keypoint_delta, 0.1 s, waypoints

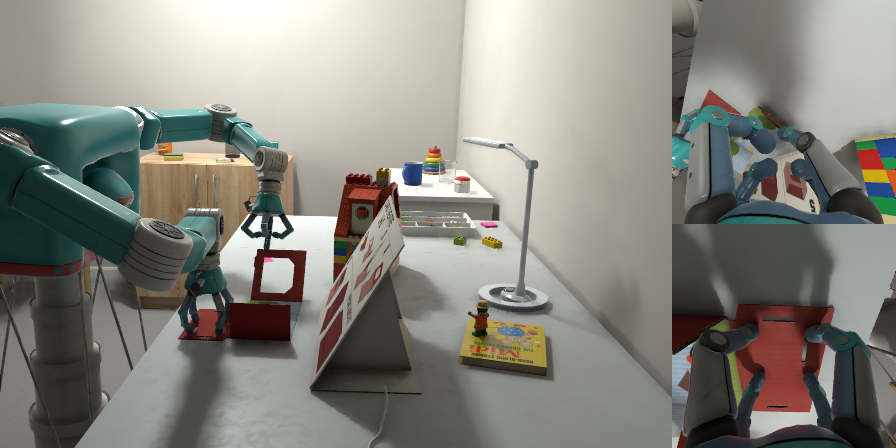R -261 523 1260, 0 100 1, -69 -1 72, 72, tips 0 -43 123, 39 0 123, 0 42 123, -41 0 123. L -164 428 1538, -2 93 -36, 4 36 93, 5, tips 0 0 123, 19 0 91, 0 -19 91, -19 0 91. Base. Camera 538, 0 23 97, 100 -2 0

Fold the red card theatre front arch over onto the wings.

R500508499502500495497500502t500500500i505500502m500502501r503500500 L499503499501497492501500500t500498499i500500500m500500500r500500500 B500500501
